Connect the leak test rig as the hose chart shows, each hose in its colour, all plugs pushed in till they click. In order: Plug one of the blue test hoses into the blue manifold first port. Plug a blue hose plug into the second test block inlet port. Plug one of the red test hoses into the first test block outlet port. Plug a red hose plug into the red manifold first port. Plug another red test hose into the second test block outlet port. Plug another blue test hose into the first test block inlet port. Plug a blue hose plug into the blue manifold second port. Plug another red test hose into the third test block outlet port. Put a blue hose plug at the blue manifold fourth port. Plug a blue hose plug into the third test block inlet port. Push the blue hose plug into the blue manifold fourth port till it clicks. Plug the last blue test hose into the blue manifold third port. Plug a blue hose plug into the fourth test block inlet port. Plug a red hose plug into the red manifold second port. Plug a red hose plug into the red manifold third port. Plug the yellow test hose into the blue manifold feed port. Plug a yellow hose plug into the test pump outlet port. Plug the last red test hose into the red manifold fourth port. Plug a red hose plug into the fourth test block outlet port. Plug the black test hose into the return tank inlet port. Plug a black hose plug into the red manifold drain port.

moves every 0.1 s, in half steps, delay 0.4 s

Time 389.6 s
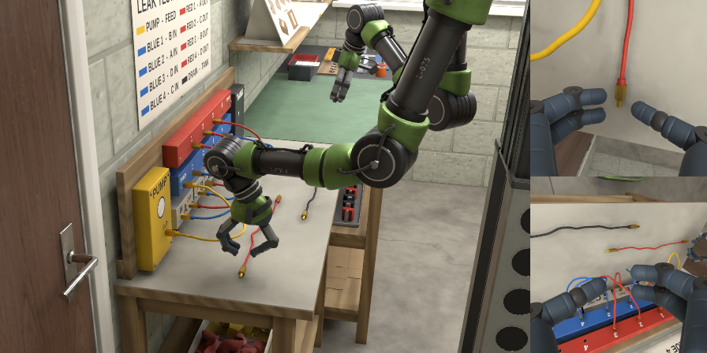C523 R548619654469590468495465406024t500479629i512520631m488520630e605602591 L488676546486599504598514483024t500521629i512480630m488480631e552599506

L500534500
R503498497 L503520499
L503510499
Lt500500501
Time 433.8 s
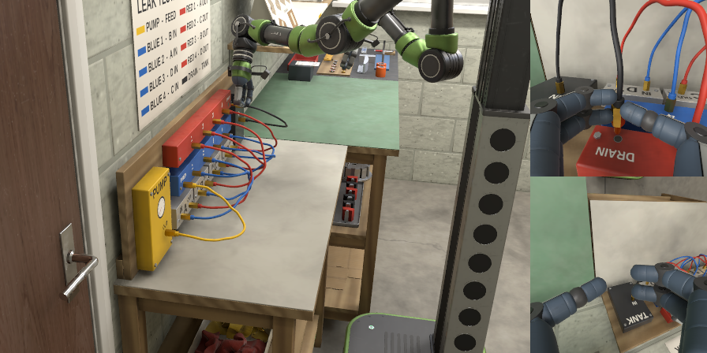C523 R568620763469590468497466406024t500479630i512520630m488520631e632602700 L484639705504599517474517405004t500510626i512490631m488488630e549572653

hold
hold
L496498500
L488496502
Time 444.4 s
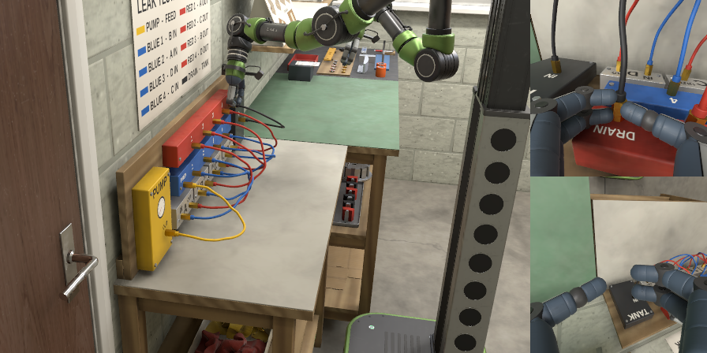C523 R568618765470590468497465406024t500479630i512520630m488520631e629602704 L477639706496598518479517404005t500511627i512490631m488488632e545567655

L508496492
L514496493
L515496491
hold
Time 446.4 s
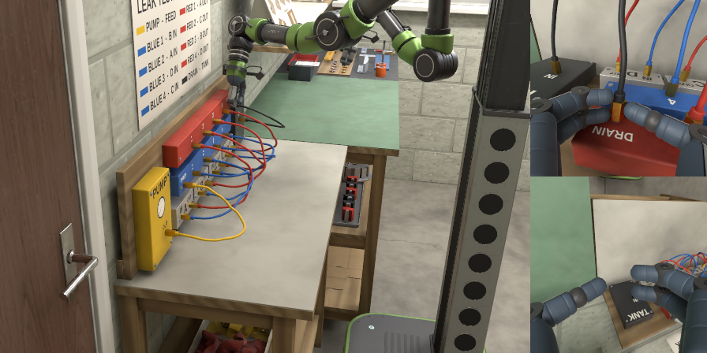C523 R568618765470590468497465406024t500479630i512520630m488520631e629602703 L477638705495598519479517404013t500515627i512486631m488483632e547570654

L512484492
L520468489
L526456485t500501500
L528452486
L521466487
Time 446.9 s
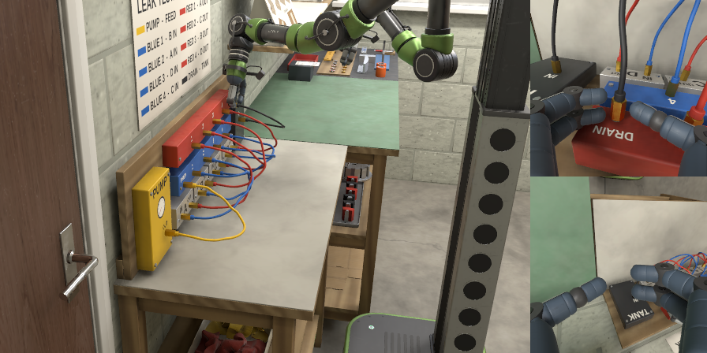C523 R568618765470590468497465406024t500479630i512520630m488520631e629602703 L477638705495598519479517404023t500520629i512480631m488480631e547570654

L512482492
hold
hold
hold
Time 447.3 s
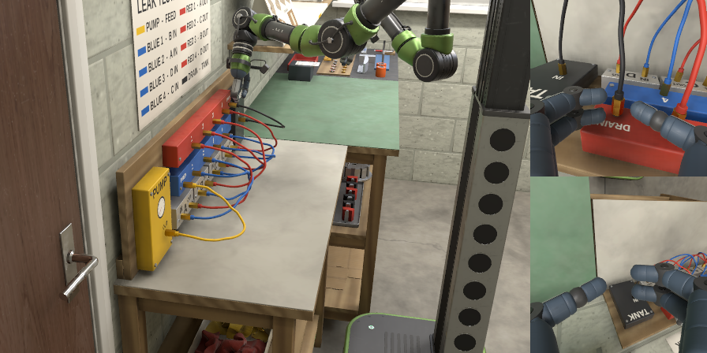C523 R568618765470590468497465406024t500479630i512520630m488520631e629602703 L481632704494598519479517404024t500521629i512480631m488480630e551575651

hold
L494516504500500496500
L485532509499500493500
L483540510498500490500
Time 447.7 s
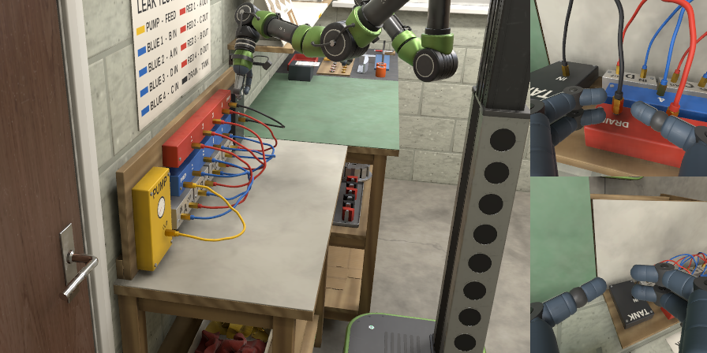C523 R568618765470590468497465406024t500479630i512520630m488520631e629602704 L482630703495598519479517404024t500521629i512480631m488480630e552576650

L488538508
L492532503
L497524501
L501514498
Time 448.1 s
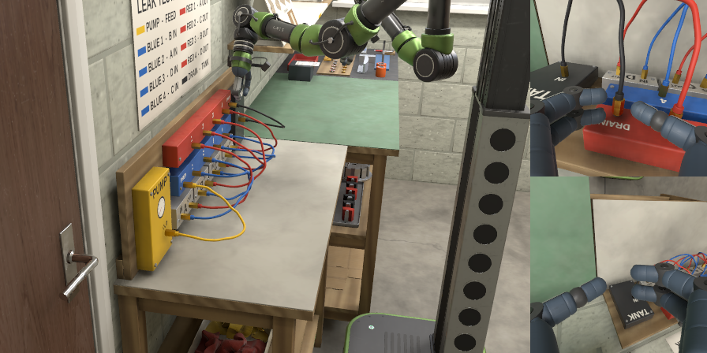C523 R568618765470590468497465406024t500479630i512520630m488520631e629602703 L481632704497598518480517404024t500521629i512480631m488480630e550573652

hold
hold
hold
Lt500496500i500504500m500504500
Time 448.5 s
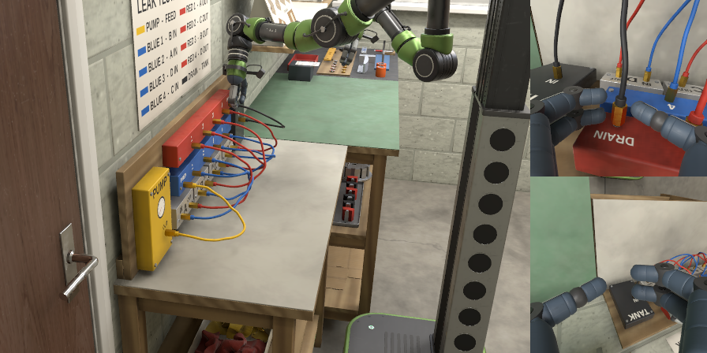C523 R568618765470590468497465406024t500479630i512520630m488520631e629602703 L479639706500598517480517403024t500521629i512480631m488480630e546568655

Lt500495500i500505500m500505500
Li500505500
Lt500495500i500505500m500505500
Lt500500501i500505500m500505500
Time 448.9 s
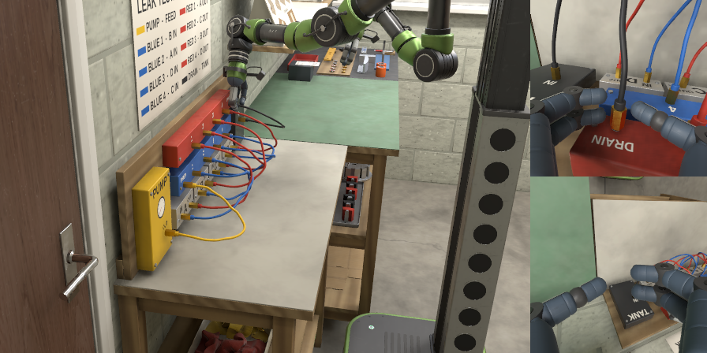C523 R568618765470590468497465406024t500479630i512520630m488520631e629602703 L479640706499598518480517404024t500521629i512480631m488480630e545567655

Lt500501500i500505500m500505500
Li500505500m500499500
L502496496500498504500i500505500
L502494496501498507500t500499499i500500499m500501499
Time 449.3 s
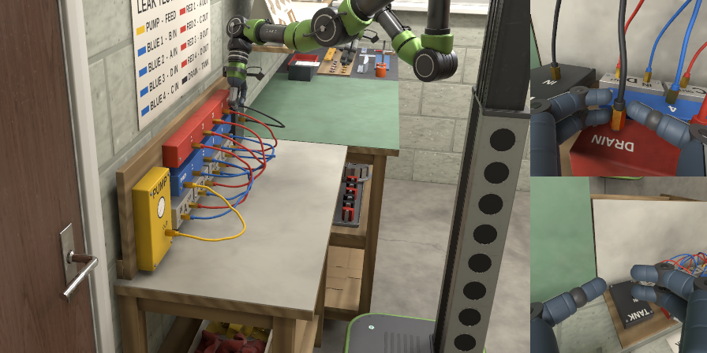C523 R568618765470590468497465406024t500479630i512520630m488520631e629602703 L479640706499598518480517404013t500516630i512486631m488485631e545567655

L499494497503498508500t500493497i500503498m500506498
L494494498t500489494i500506495m500509496
L490494498t500491495m500507497
L487496499t500491495i500508496m500507497
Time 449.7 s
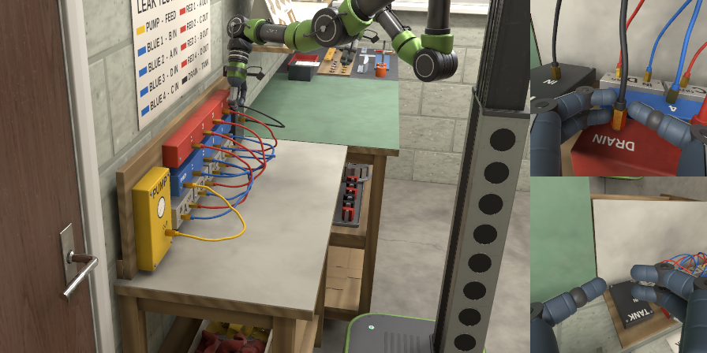C523 R568618765470590468497465406024t500479630i512520630m488520631e629602703 L479639706498598518480517403013t500518630i512490631m488485631e546568655

L482496501t500490494i500509496m500509496
L480496502t500489493i500510495m500510495
L482496501500500500500t500487492i500511494m500511494
hold
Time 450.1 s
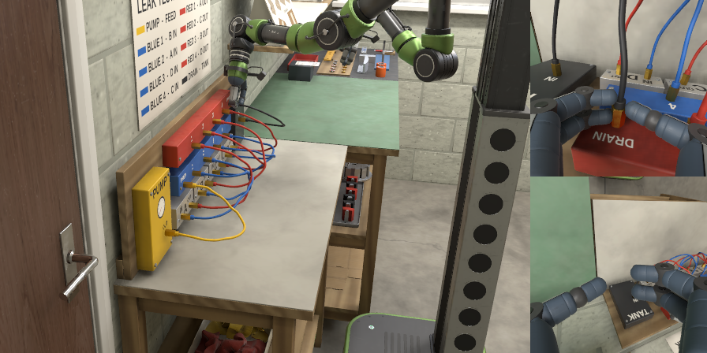C523 R568618765470590468497465406024t500479630i512520630m488520631e629602703 L478639706496598519480517404009t500515628i512490630m488488630e547570654

Lt500488493
hold
hold
hold
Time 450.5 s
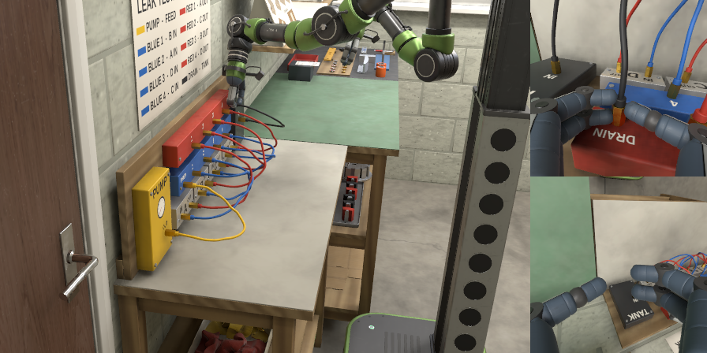C523 R569618765470590468497465406024t500479630i512520630m488520631e629602704 L477639706496598518480517403007t500514627i512490630m488489630e545567655

L494498498
L499498497t500493497i500508496m500508496
Lt500498499i500503499m500503499
Lt500501500i500499500m500499500
Lt500502500i500498500m500498500
Lt500503500i500497500m500496500
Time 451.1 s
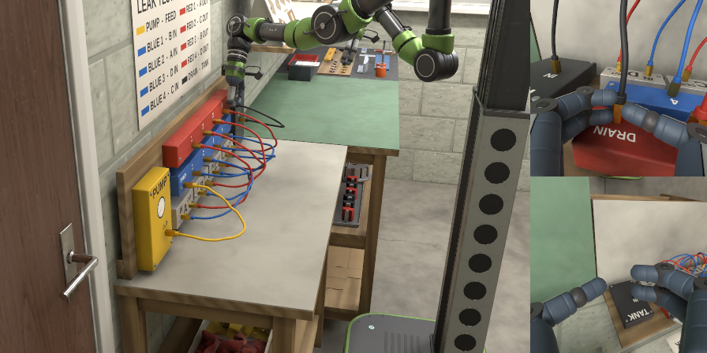C523 R568618765470590468497465406024t500479630i512520630m488520631e629602704 L477639706496598518480517404004t500511625i512491630m488489631e545566655

Lt500504501i500496500m500495500
Lt500509503i500491500m500491500
Lt500509503m500491500
Lt500505503i500495500m500491501
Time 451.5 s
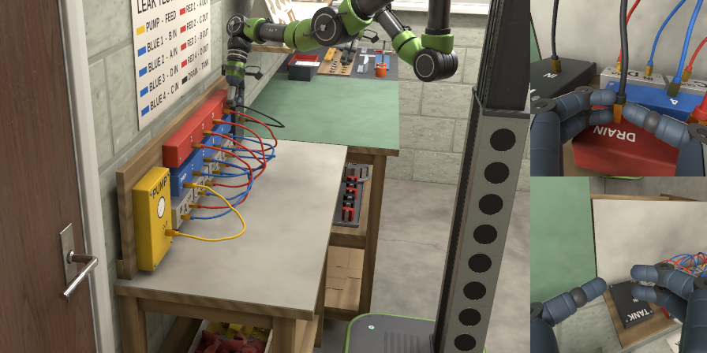C523 R568618765470590468497465406024t500479630i512520630m488520631e629602704 L477639706496598518480517404007t500513625i512489631m488488631e545567655

Lt500501502m500493501
L501494498t500499501
L509484495
L517470490
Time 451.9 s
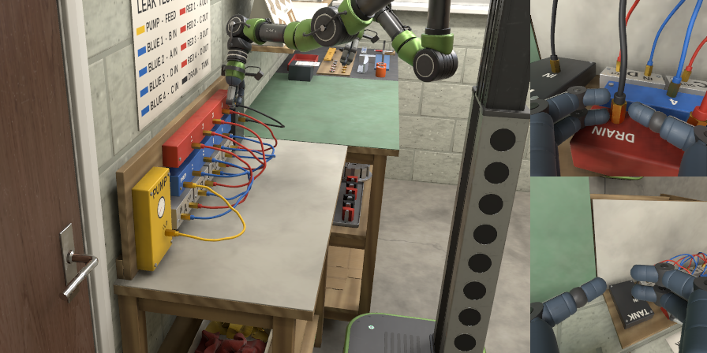C523 R568618765470590468497465406024t500479630i512520630m488520631e629602704 L477639706496598518480517404021t500520628i512482631m488483630e545567655

L523460486m500499501
L526458485m500503500
L521470487m500504500
hold
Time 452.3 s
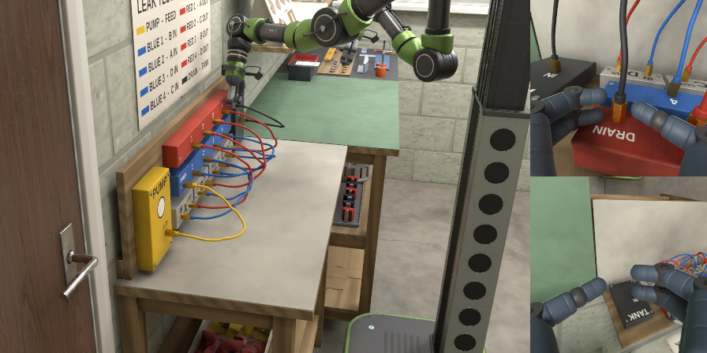C523 R568618765470590468497465406024t500479630i512520630m488520631e629602704 L477638706496598519480517404026t500521629i512480631m488477631e546568655

hold
L501498498
hold
hold
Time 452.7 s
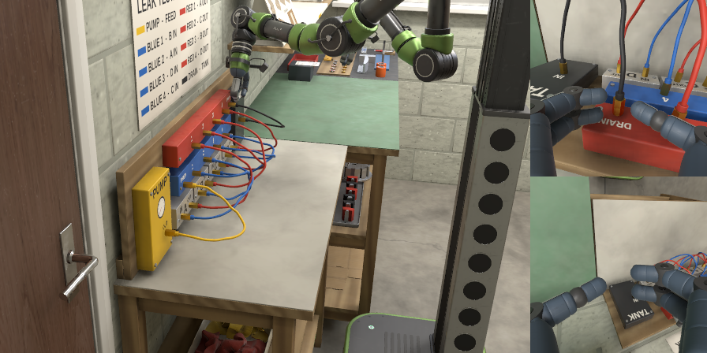C523 R568618765470590468497465406024t500479630i512520630m488520631e629602703 L480632704495598519480517404025t500521629i512480631m488478631e550573652

L507496490
L513494480502500501500
L525492458503502503500
L535490435505504504500
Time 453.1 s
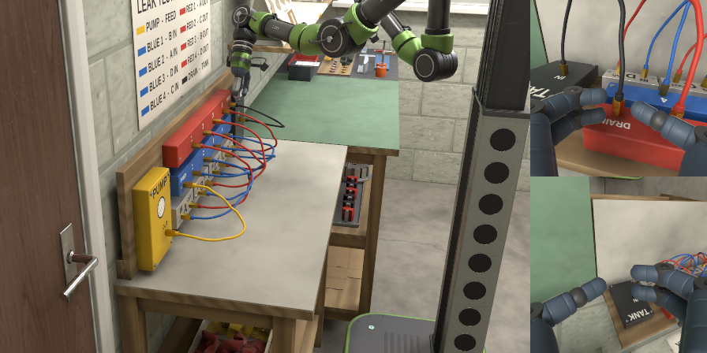C523 R568618765470590468497465406024t500479630i512520630m488520631e629602703 L481632704496598518480517403024t500521629i512480631m488480631e550574652

L542488405508504506500
L547486383510506507500
L549486367510506507500
L553486359510506507500
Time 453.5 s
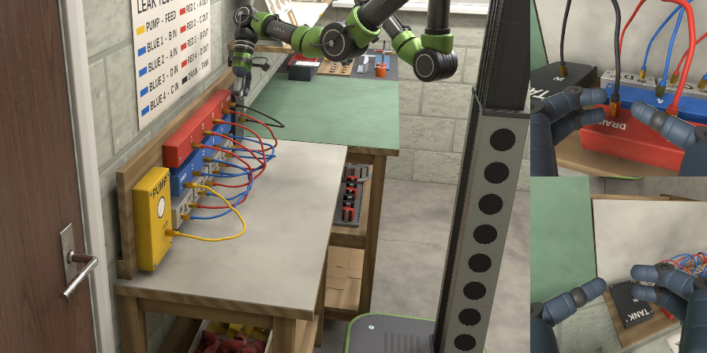C523 R568618765470590468497465406024t500479630i512520630m488520631e629602703 L482631701495598519480518404024t500521629i512480631m488480631e552577649

L553488357510506507500
L556488356508506506500
L559488355508506506500
L559488355508504506500
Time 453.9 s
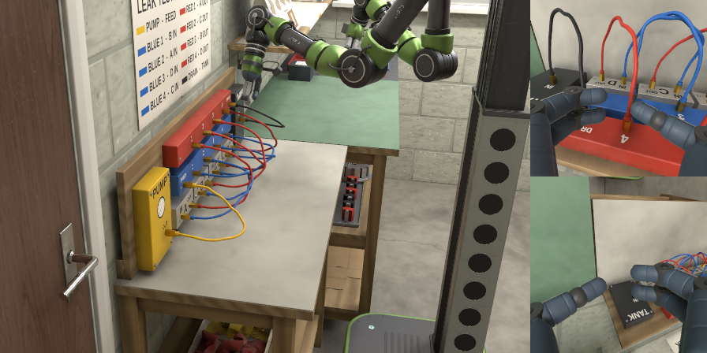C523 R568618765470590468497465406024t500479630i512520630m488520631e629602703 L490629684492597525476522406024t500521629i512480631m488480631e564591634

L558488357508504506500
L554484360507504505500
L551482363505504504500
L548480364505502504500
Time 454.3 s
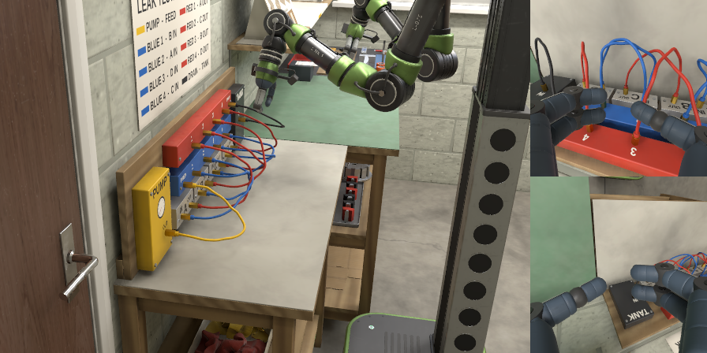C523 R568618765470590468497465406024t500479630i512520630m488520631e629602704 L499627659489595531472527408024t500521629i512480631m488480631e579600617

L549484362505502504500
L552486361506502502500
L554488360504502502500
L554486362504502502500
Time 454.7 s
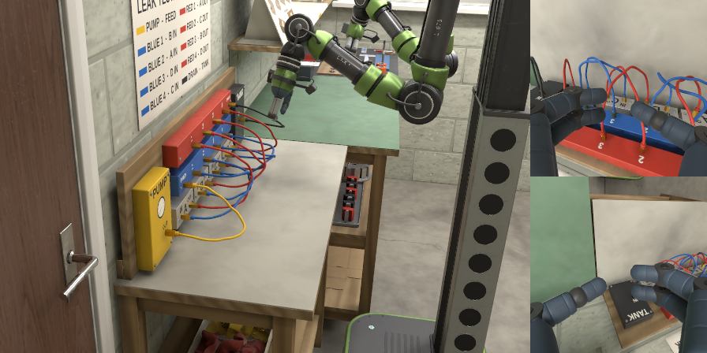C523 R568618764470590468497465406024t500479630i512520630m488520631e629602704 L508624635487592536469531410024t500521629i512480631m488480631e595603606

L552488366
L549488368501502503500
L544488379
L540488393
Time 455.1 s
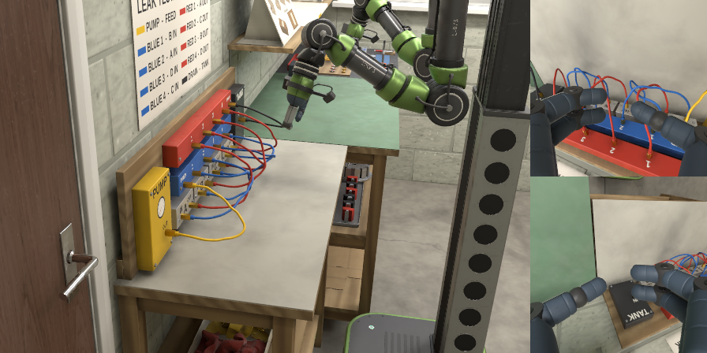C523 R568618764470590468497465406024t500479630i512520630m488520631e629602704 L517621611486591540467533412024t500521629i512480631m488480631e608603605

L531490420
L520492443
L512496468
hold
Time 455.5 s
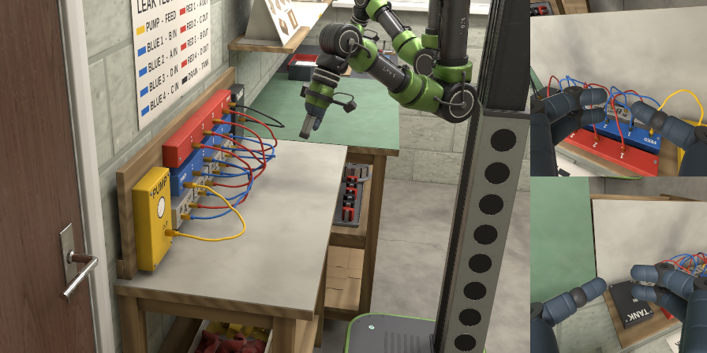C523 R568618764470590468497465406024t500479630i512520630m488520631e629602704 L525619589485590542465535413024t500521629i512480631m488480631e611602609

hold
hold
hold
hold
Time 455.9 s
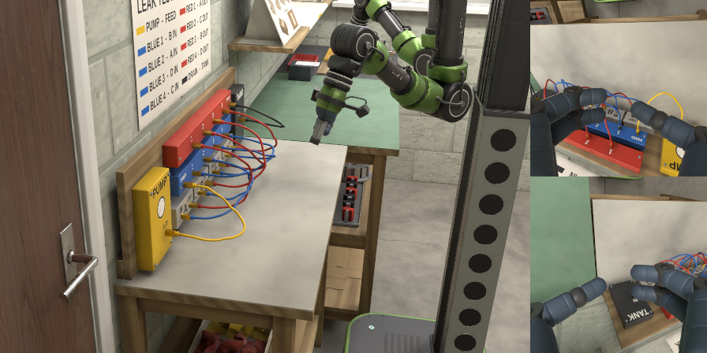C523 R568618764470590468497465406024t500479630i512520630m488520631e629602704 L529618578485590541465534413024t500521629i512480631m488480631e608602610

L502500501
L503500503
hold
hold
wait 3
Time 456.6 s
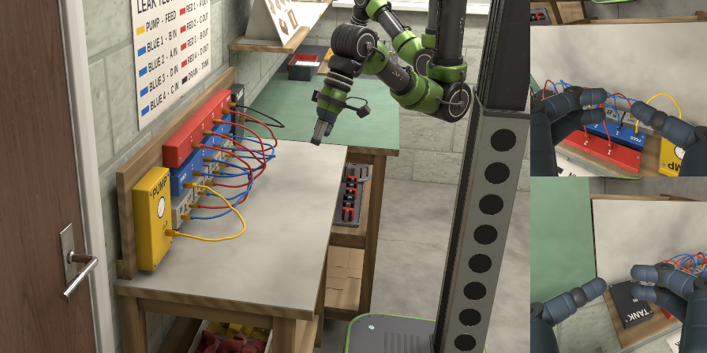C523 R568618764470590468497465406024t500479630i512520630m488520631e629602704 L530618577485590541465534413024t500521629i512480631m488480631e608602610

hold
hold
hold
hold
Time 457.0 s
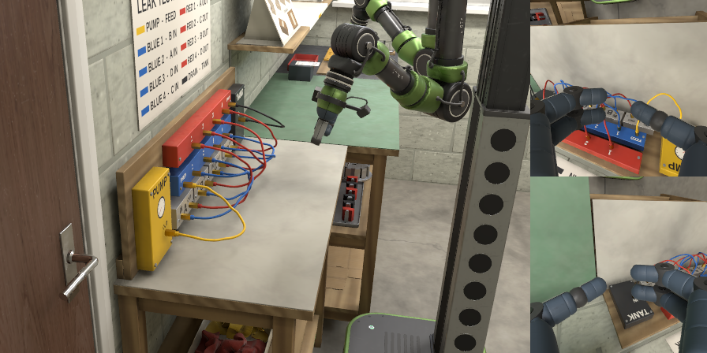C523 R568618764470590468497465406024t500479630i512520630m488520631e629602704 L530618578485590541465534413024t500521629i512480631m488480631e609602610

hold
hold
hold
hold
